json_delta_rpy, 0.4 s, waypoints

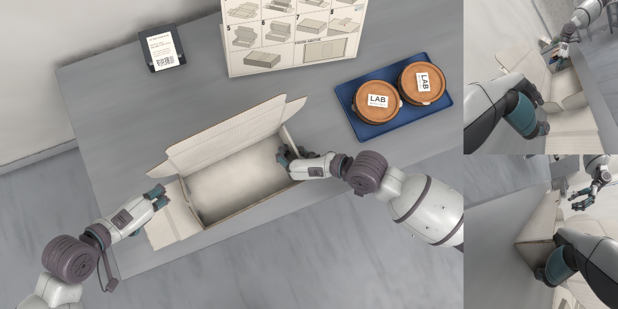R 837 -231 31, 68 3 -73, -2 100 1, 5, tips 21 44 153, 29 68 154, 6 70 154. L 797 190 137, 11 -22 -97, -45 86 -25, 44, tips 21 -26 153, 30 -90 155, 6 -90 155. Base. Camera 706 6 1079, 17 -6 -98, -33 -94 0

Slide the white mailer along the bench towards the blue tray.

{"right": {"position": {"x": -2.9, "y": 1.0, "z": 2.0}, "rotation": {"roll": 0.0, "pitch": 0.1, "yaw": -0.1}, "grip": 0.00, "thumb": {"thumb_x": 2.2, "thumb_y": 16.2, "thumb_z": -5.5}, "index": {"index_x": -0.3, "index_y": -8.7, "index_z": -3.4}, "middle": {"middle_x": 0.3, "middle_y": -6.2, "middle_z": -2.6}}, "left": {"position": {"x": -0.1, "y": -0.1, "z": -2.0}, "thumb": {"thumb_x": 0.3, "thumb_y": 0.4, "thumb_z": -0.3}, "index": {"index_x": 0.0, "index_y": -0.7, "index_z": 0.0}, "middle": {"middle_x": 0.0, "middle_y": -0.5, "middle_z": -0.5}}, "base": {"forward": -0.2, "left": 0.1, "turn_left": 0.0}}
